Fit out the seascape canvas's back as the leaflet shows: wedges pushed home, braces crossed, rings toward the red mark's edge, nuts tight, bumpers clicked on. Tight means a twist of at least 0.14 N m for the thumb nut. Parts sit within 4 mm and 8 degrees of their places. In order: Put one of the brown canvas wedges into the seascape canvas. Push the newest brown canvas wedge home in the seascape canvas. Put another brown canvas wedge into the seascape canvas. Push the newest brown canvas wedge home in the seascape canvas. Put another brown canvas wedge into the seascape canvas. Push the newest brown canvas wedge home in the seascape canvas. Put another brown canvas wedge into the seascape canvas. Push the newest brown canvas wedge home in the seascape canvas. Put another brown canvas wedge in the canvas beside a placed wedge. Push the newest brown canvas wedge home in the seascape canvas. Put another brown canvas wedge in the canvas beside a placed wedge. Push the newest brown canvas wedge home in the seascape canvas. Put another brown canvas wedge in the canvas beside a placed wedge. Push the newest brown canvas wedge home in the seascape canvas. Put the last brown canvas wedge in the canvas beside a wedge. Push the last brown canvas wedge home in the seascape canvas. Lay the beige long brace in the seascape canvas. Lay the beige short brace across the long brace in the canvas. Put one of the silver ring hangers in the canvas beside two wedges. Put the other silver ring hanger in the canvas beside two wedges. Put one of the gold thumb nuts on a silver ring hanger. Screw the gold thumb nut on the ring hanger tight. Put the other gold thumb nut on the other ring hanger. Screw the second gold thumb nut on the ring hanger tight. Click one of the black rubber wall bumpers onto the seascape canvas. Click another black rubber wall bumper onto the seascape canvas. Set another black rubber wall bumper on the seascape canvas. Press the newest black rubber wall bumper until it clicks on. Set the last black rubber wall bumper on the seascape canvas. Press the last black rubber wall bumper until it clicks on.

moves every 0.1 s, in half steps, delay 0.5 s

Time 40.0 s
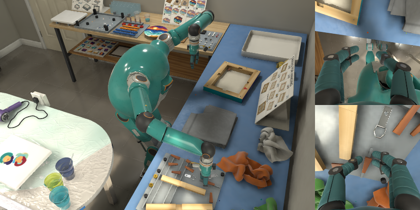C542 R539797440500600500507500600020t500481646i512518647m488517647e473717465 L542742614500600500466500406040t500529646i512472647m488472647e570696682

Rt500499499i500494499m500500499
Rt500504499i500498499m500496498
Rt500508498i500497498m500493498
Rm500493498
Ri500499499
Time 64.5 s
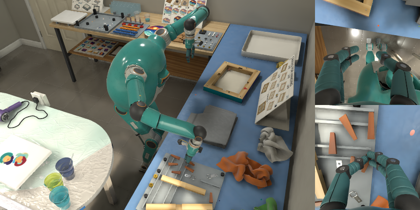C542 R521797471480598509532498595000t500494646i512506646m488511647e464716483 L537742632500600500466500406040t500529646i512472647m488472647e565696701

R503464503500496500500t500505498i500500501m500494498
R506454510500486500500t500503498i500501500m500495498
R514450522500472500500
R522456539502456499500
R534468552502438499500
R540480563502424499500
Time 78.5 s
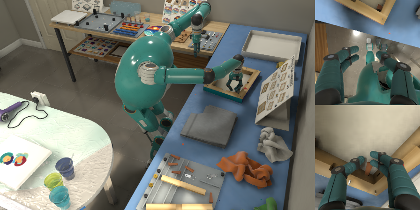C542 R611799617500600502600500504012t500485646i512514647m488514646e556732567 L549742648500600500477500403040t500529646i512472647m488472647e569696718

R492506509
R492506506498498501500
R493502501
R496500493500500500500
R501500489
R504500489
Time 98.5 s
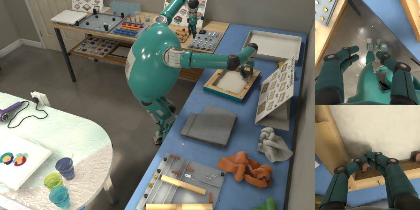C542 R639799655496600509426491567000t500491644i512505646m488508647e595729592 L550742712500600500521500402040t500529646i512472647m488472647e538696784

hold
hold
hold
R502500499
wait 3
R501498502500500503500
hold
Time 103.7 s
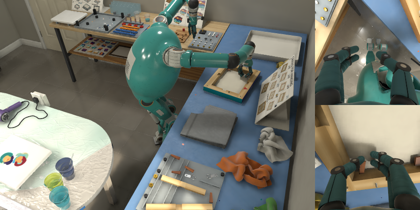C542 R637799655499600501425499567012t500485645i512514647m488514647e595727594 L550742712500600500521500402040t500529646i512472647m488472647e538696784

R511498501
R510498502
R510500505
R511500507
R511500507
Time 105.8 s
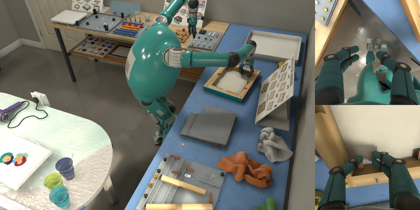C542 R640798658500600502425499567023t500479646i512519647m488519647e596727598 L550742712500600500521500402040t500529646i512472647m488472647e538696784

R505462407501420502500
R503464405500418500500
R503464408500418500500
R504470418498426501500
R504474431498438501500
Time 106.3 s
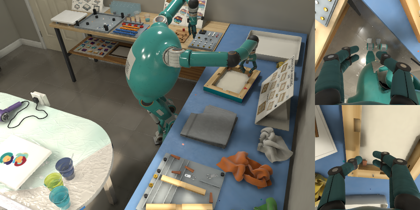C542 R639783645500600501406500535024t500479646i512520647m488520647e593718586 L550742712500600500521500402040t500529646i512472647m488472647e537696784

R502480451498456501500
R502488469500472500500
R501494486500486500500
R500498494
hold
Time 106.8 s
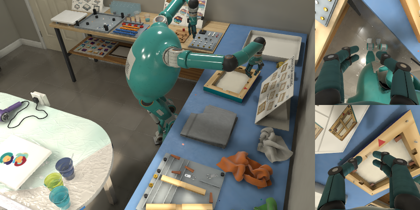C542 R640773619500600500408500462024t500479646i512520647m488520647e585714569 L550742711500600500521500402040t500529646i512472647m488472647e537696784

hold
B500499499
B499497493
B496494482
B494490470
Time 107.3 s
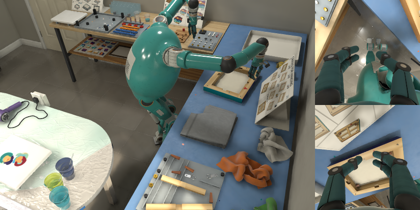C542 R641770611499600500420499441024t500479646i512520647m488520647e583713565 L550742712500600500521500402040t500529646i512472647m488472647e537696784

B492486458
B490482448
B488479439
B486477433
B485476428
B485475426
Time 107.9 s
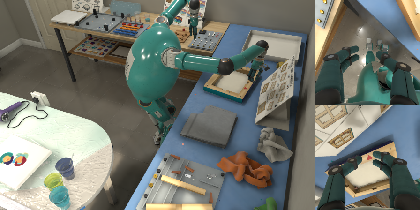C542 R637770601499600500416499445024t500479646i512520647m488520647e577713558 L551742706500600500515500401040t500529646i512472647m488472647e543696778

B485475426
B486476429
B487477433
B488479439
B489482447
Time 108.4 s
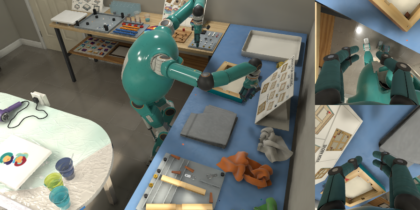C542 R613770554499600500406499467024t500479646i512520647m488520647e544713526 L555742676500600500492500400040t500529646i512472647m488472647e564696749

B492486457
B494490469
B497494481
hold
hold
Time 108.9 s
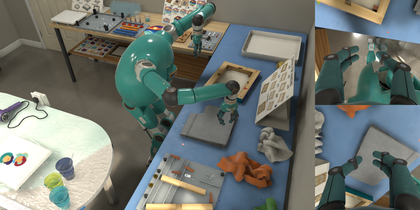C542 R574770509500600500400500493024t500479646i512520647m488520647e500713501 L550742643500600500466500406040t500529646i512472647m488472647e578696711

hold
hold
hold
R495502494500492500500t500499500i500501500m500501500
R490502485500480500500
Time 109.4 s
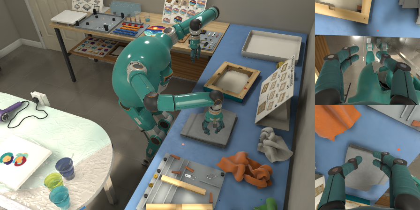C542 R555770496500600500400500503024t500479646i512520647m488520647e481713495 L545742630500600500456500410040t500529646i512472647m488472647e581696695

R481502474500464500500
R472506464500450500500
R465508453500436500500
R463506447502428499500
R459506446502426499500
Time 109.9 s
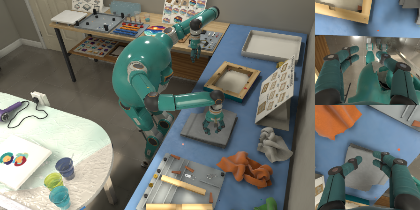C542 R556770496499600500400499500024t500479646i512520647m488520647e481713495 L546742631500600500456500410040t500529646i512472647m488472647e581696696

R459508446500424500500
R459508446500424500500
R459510446500428500500
R463516447500438500500
R464526452500450500500
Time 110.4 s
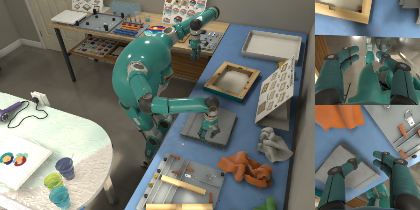C542 R548771485500600500413500451026t500478646i512521647m488521647e474714493 L546742631500600500456500410040t500529646i512472647m488472647e581696696

R465536453500468500500
R469544458500484500500
R473546465500492500500
R477542470e492506499
R485530479
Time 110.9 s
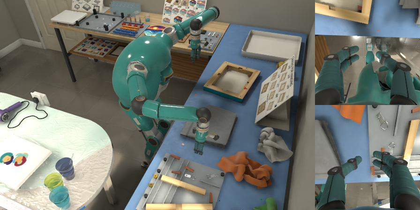C542 R537774469500600500462500407026t500478646i512521647m488521647e466715491 L546742631500600500456500410040t500529646i512472647m488472647e581696696

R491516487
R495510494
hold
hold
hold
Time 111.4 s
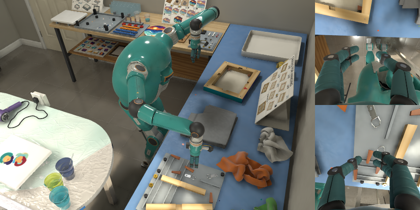C542 R529786459500600501479501402026t500478646i512521647m488521647e462718491 L546742631500600500456500410040t500529646i512472647m488472647e581696696

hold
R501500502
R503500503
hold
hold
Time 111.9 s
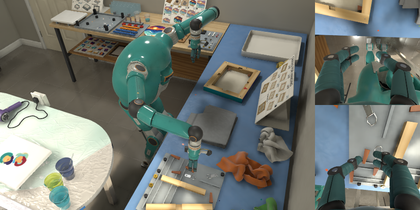C542 R528788457500600500479500402026t500478646i512521647m488521647e462719491 L546742631500600500456500410040t500529646i512472647m488472647e581696696

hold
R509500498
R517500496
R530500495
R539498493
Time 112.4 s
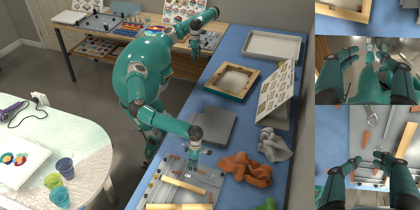C542 R528788457500600500478500402026t500478646i512521647m488521647e462719491 L546742631500600500456500410040t500529646i512472647m488472647e581696696

R542500491
R540502492
R530502495
R517502496
hold
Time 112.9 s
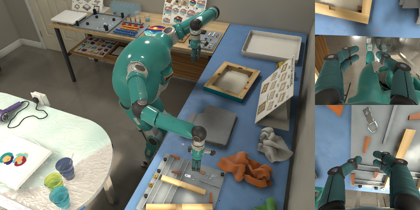C542 R533788456500600500478500402026t500478646i512521647m488521647e466720491 L546742631500600500456500410040t500529646i512472647m488472647e581696696

hold
hold
R500512500499502498500
R502526499
R499536498
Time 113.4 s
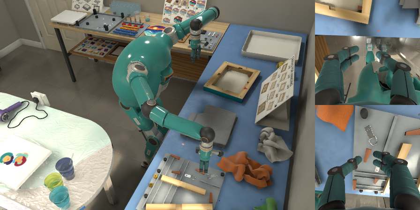C542 R541788454500600501478500402026t500478646i512521647m488521647e477723493 L546742631500600500456500410040t500529646i512472647m488472647e581696696

R499542498498500501500
R500534500
R500522500
R500512500
R500508500
hold
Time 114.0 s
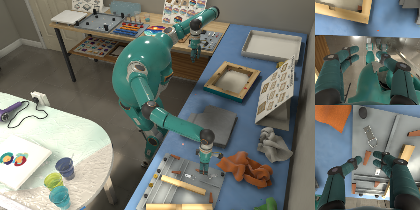C542 R541793454501600500478500403026t500478646i512521647m488521647e477725493 L546742631500600500456500410040t500529646i512472647m488472647e581696696

hold
hold
Rt500506500i500495500m500495500
hold
Rt500506500i500495500m500495500
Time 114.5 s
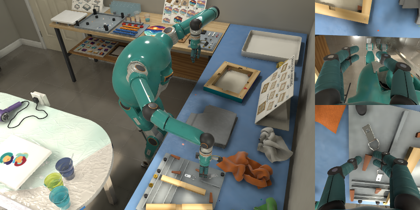C542 R541799454500600499478499403026t500478646i512521647m488521647e478728493 L546742631500600500456500410040t500529646i512472647m488472647e581696696

Rt500506500i500495500m500494500
Rt500506500i500495500m500495500
Rt500506500i500495500m500494500
Rt500506500i500495500m500494500
Rt500503500i500495500m500497500
Rt500500499i500495500m500500499
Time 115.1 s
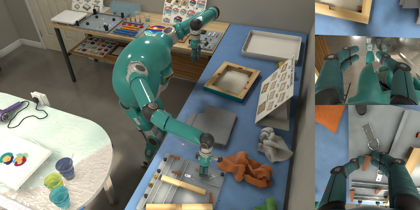C542 R541799454500600499478499403015t500484646i512516647m488516647e478728493 L546742631500600500456500410040t500529646i512472647m488472647e581696696

Ri500494499
Rt500505499i500498499m500495499
Rt500509497i500497498m500492498
Rt500511496i500496497m500490497
R500500500
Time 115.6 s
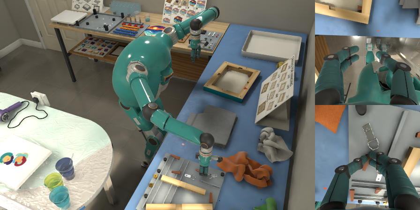C542 R541799454500600499478499403001t500491646i512509647m488510647e478728493 L546742631500600500456500410040t500529646i512472647m488472647e581696696

R500496500
R500484500
R501468502
R506454513
R512448529
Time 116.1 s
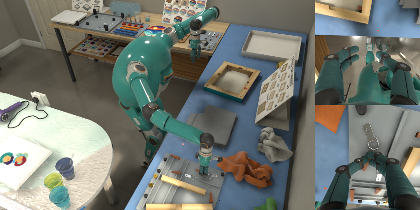C542 R541799454500600499478499403000t500494645i512504645m488510647e478728493 L546742631500600500456500410040t500529646i512472647m488472647e581696696

R517454548
R526466567500502500500
R530474582
R535480591
R536482595500500500500e517486504
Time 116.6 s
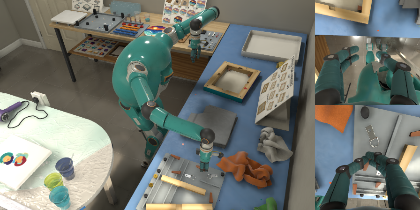C542 R542791456500600499477499403000t500494645i512504644m488510648e477725493 L546742631500600500456500410040t500529646i512472647m488472647e581696696

R536484595e521488506
R535484594500502500500e531494508
R536484595498502501500e533494511
R538484594e539494514
R536486595e543498516
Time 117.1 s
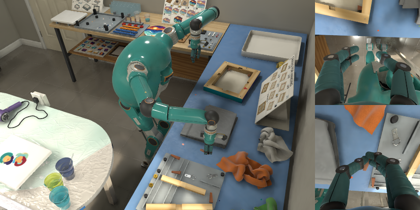C542 R549783477500600498477499403000t500494645i512504644m488510648e476720493 L546742631500600500456500410040t500529646i512472647m488472647e581696696

R535482594500502500500e545496519
R535484594e552494524
R537482592
R536486595500500500500
R536484595
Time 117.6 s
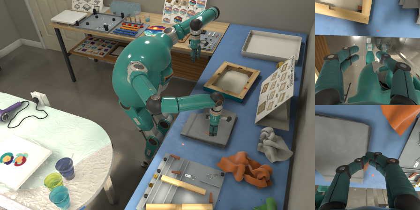C542 R559778504500600497476497403000t500494645i512504644m488510648e484718495 L546742631500600500456500410040t500529646i512472647m488472647e581696696

R536484595
R534484589500502500500
R529486578
R522490560497500500500
R517494541
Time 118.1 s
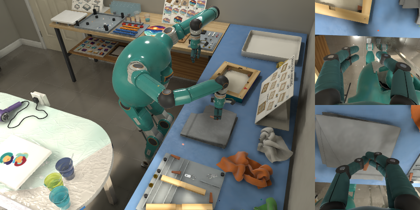C542 R569774530500600497475497403000t500494645i512504644m488510648e498716503 L546742631500600500456500410040t500529646i512472647m488472647e581696696

R509496523
hold
hold
hold
hold
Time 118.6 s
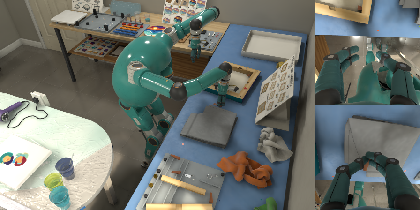C542 R576770551500600496474496403000t500494645i512504644m488510648e512715514 L546742631500600500456500410040t500529646i512472647m488472647e581696696

B500500502
B500501511
B500501528
B500501545
B499501554
B499501554
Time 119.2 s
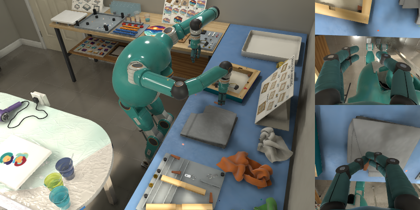C542 R577770553500600496474496403000t500494645i512504644m488510648e514715516 L546742631500600500456500410040t500529646i512472647m488472647e581696696

B499501546
B500501531
hold
hold
hold
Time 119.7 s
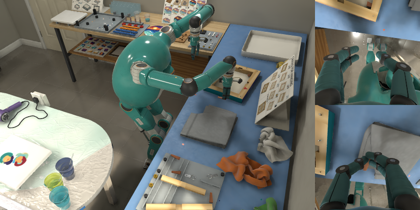C542 R586770568500600496486496401000t500494645i512504644m488510648e528715523 L545742641500600500468500405040t500529646i512472647m488472647e572696710

hold
hold
hold
hold
R500500503
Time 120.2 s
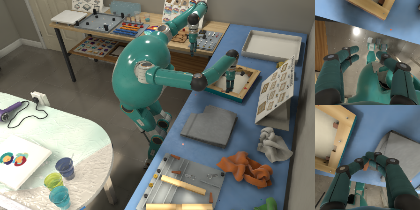C542 R592770581501600496496496400000t500494645i512504644m488510648e539715530 L544742650500600500477500403040t500529646i512472647m488472647e564696720

R500502513
R501502526
R503504547497502500500
R504508570
R507510589497502500500
R507512597497504500500
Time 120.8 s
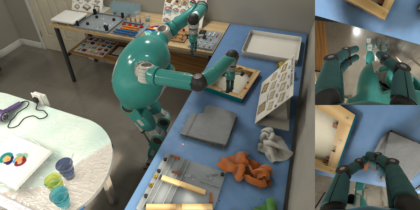C542 R592770581501600496496496400000t500494645i512504644m488510648e539715530 L544742649500600500477500403040t500529646i512472647m488472647e564696720

R505516598497504500500
R504524591
R504534581499502498500
R504542570
R506544556
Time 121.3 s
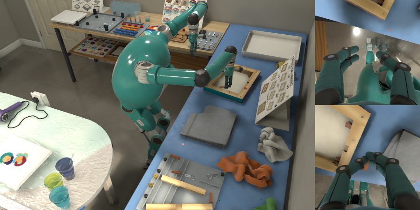C542 R593771596500600494495494400000t500494645i512504644m488510648e544716542 L544742649500600500477500403040t500529646i512472647m488472647e564696720

R502540543
R502530530
R501520517
R501510507
hold
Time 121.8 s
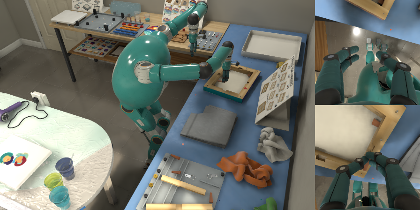C542 R594779620500600492492492401000t500494645i512504644m488510648e550720564 L544742650500600500477500403040t500529646i512472647m488472647e564696720

hold
hold
hold
hold
R499500498
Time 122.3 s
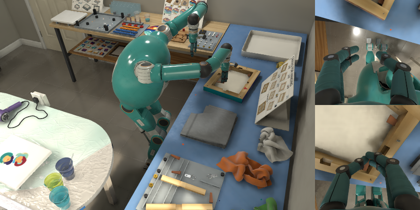C542 R594786627500600492492492401000t500494645i512504644m488510648e551724571 L544742650500600500477500403040t500529646i512472647m488472647e564696720

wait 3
R498508504501498502500
R494516508502494506500
R491526511505492509500
R489534515506490510500
R489530512505492509500
R491520508502494506500
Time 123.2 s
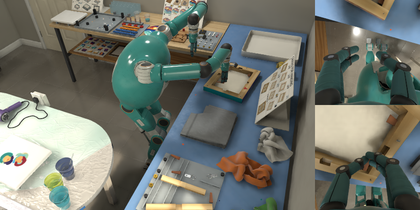C542 R594786627500600493492493401000t500494645i512504644m488510648e551724570 L544742650500600500477500403040t500529646i512472647m488472647e564696720

R493512504
R496506501
hold
hold
R497502500500502500500
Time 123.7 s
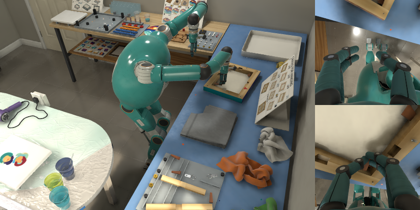C542 R591793630493600496499496400000t500494645i512504644m488510648e551729572 L544742650500600500477500403040t500529646i512472647m488472647e564696720

R497504500497502500500
R496504501497502500500
R494504502
R494506500
R496506498
R497504500
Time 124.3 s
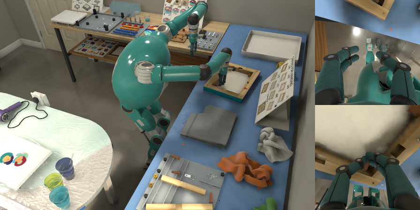C542 R590795630492600497500497400000t500494645i512504644m488510648e550730572 L544742650500600500477500403040t500529646i512472647m488472647e564696720

R496504501
R496504501499502498500
R496504501
R494502502499500498500
R494500502499500496500
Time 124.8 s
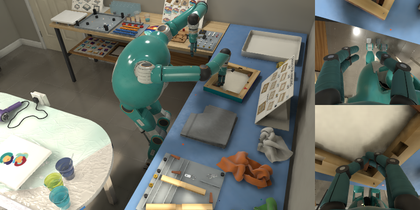C542 R589796630492600495499495400000t500494645i512504644m488510648e550730572 L544742649500600500477500403040t500529646i512472647m488472647e564696720

R496500501498500494500
R496500501
R498500501499500498500
hold
hold
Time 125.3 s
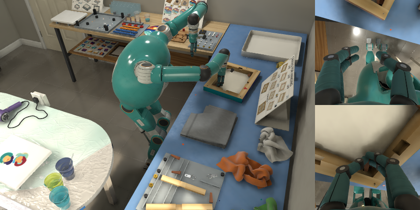C542 R588797631493600495499495400000t500495645i512504644m488510647e550731572 L544742649500600500477500403040t500529646i512472647m488472647e564696720

R498498501500500497500
R497496500499500496500
R496496501498500494500
R491496502498500494500
R491496502499500496500
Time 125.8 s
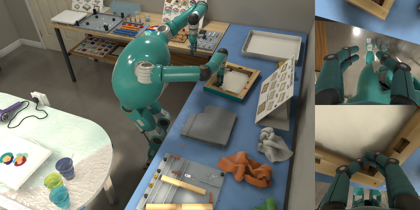C542 R587797631496600493498493400000t500495645i512504644m488510648e551730571 L544742650500600500477500403040t500529646i512472647m488472647e564696720

R494498502
hold
hold
hold
Rt500506497i500499500m500491497
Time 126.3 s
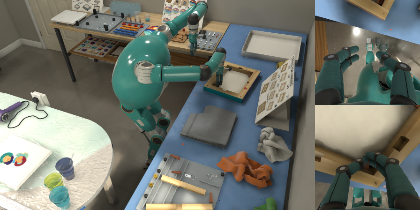C542 R586796631500600492498492400000t500494645i512504644m488510648e551729570 L544742650500600500477500403040t500529646i512472647m488472647e564696720

Rt500500499i500503501m500496498
R500500503t500493500i500508502m500502499
Rt500491501i500510502m500504499
Rt500491501m500505500
Rt500495500
Rt500498500
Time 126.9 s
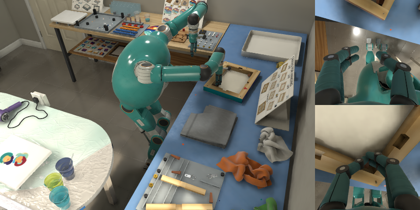C542 R585796632501600492498492400000t500494645i512504645m488510648e551728570 L544742650500600500477500403040t500529646i512472647m488472647e564696720

hold
R503500500
R507500499503500500500
R515500495506500500500
R522500492508500501500
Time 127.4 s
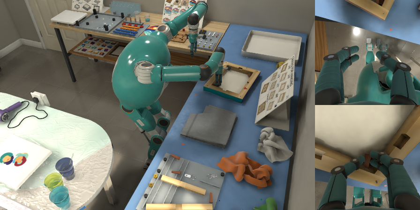C542 R585796632501600492498492400012t500485645i512514647m488514647e551729571 L544742649500600500477500403040t500529646i512472647m488472647e564696720

R526502494511500501500
R526506496508500501500
R520508502506500500500
R512510511
R503510513
R496506511
